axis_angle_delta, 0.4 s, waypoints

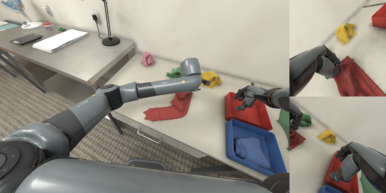R 431 -407 934, 8 -3 -100, 92 -37 8, 47, tips 17 15 123, 26 78 124, 6 78 124, -15 79 121. L 573 -208 869, -1 0 -100, -89 46 1, 0, tips 17 -46 121, 25 -60 125, 6 -58 125, -13 -52 121. Base. Head 6 52. Camera 125 8 1316, 61 6 -79, 10 -99 0

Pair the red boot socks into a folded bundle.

right position: 0.0 0.0 0.0; gripper: 4.7; thumb: 0.0 0.0 0.0; index: 0.0 0.0 0.0; ring: 0.0 -0.1 0.0
left position: 1.7 -1.8 -2.0; rotation: 0.20 0.33 0.92 5.1; thumb: 0.5 -2.6 -1.4; index: -0.2 2.2 -1.0; middle: 0.0 1.1 -0.5; ring: 0.0 -0.1 0.0
base: 0.0 0.0 0.0
head: -0.1 0.0
